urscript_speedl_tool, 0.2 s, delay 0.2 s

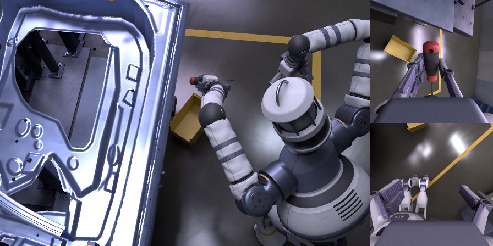R 303 1430 787, 0 100 -1, 79 0 61, 120. L -7 1663 929, -28 74 62, 9 -62 78, 31. Camera 2283, -4 91 40, 100 5 0

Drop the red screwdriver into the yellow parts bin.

speedl(in_tool([0.001, 0.000, 0.075, 0.00, 0.00, 0.00]), a=5) # right
rq_move(0) # right
speedl(in_tool([-0.021, -0.047, 0.055, 0.00, 0.00, 0.00]), a=5) # left
rq_move(255) # left
